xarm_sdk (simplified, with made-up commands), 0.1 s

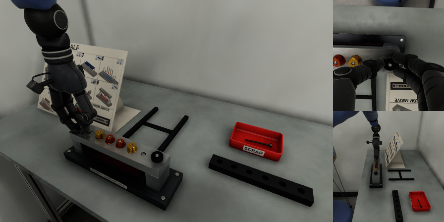R 579 2 124, 0 0 -100, 3 100 0, 16, tips 0 -19 176, 15 17 177, -15 20 178. Base. Camera 319 -420 435, 74 40 -54, 47 -88 -1
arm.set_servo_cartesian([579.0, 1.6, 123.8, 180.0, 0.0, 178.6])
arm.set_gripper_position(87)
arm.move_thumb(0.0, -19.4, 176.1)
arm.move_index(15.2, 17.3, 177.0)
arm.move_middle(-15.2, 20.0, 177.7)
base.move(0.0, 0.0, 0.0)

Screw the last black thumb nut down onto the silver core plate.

arm.set_servo_cartesian([581.6, 1.3, 124.0, 180.0, 0.0, 195.9])
arm.set_gripper_position(5)
arm.move_thumb(0.0, -6.3, 171.0)
arm.move_index(15.2, 8.6, 173.8)
arm.move_middle(-15.2, 10.1, 174.3)
base.move(0.1, 0.1, 0.0)
